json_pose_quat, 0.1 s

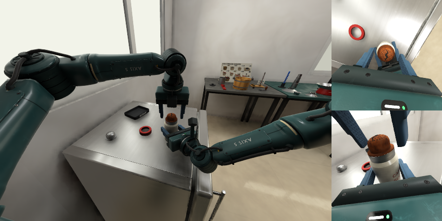R 515 73 905, 79 59 -14, 60 -80 0, 60. L 506 66 977, 24 3 -97, 12 -99 0, 70. Base. Camera 119 17 1207, 87 17 -47, 19 -98 0
{"right": {"position": [0.515, 0.073, 0.905], "rotation": [0.207, -0.715, -0.238, -0.624], "gripper": 0.060}, "left": {"position": [0.506, 0.066, 0.977], "rotation": [0.005, -0.991, -0.060, -0.121], "gripper": 0.070}, "base": [0.000, 0.000, 0.000]}

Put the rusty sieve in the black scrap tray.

{"right": {"position": [0.515, 0.073, 0.906], "gripper": 0.050}, "left": {"position": [0.506, 0.066, 0.973], "rotation": [0.005, -0.991, -0.059, -0.120]}}
